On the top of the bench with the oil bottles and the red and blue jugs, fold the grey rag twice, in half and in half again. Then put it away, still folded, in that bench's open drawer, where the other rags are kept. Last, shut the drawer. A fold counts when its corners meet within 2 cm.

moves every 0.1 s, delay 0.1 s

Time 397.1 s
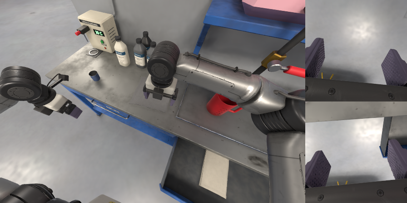C560 R510592309500600500594500467094e583559275 L411604302500600500594500467094e347580256 E519560

hold
hold
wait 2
R502504502500496500460 L505503504500504500460
R503508504500491500460 L511505508500509500460
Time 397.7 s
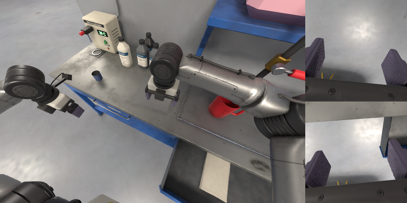C559 R511592309500600500594500466094e584559274 L412604303500600500594500466094e347579258 E520559

R505512505500486500460 L517508513500513500460
R505513506500483500500 L520509516500515500500
R506515507500482500500 L521510517500517500500
R506515507500482500460 L522510517500518500500
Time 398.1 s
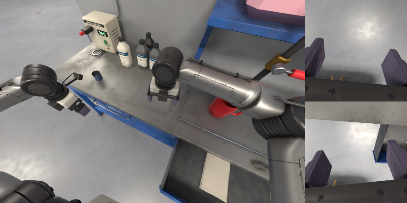C559 R513597311500600500599500487082e585563274 L419608308499600499586500448094e351570267 E520559

R507516507500481500460 L522511517500518499500
R507516507500481500465 L523511517501518499460
R507516507500481500500 L523511517501518500460
R506516507500481500500 L523511518500518500460
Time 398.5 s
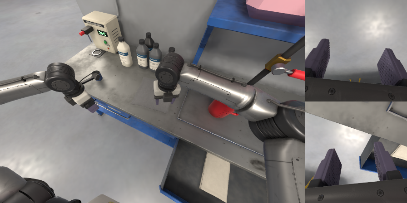C559 R516604314500600500599500514048e586568274 L428612315500600500569500428070e358559279 E520559

R506516508500482500500 L522511518500518500467e523475526
R506515507501482500500 L522510517500518499500e525472524
R507516507501481500500 L522510517501518499500e528474524
R507516507500481500500 L523510517500518500500e529477524
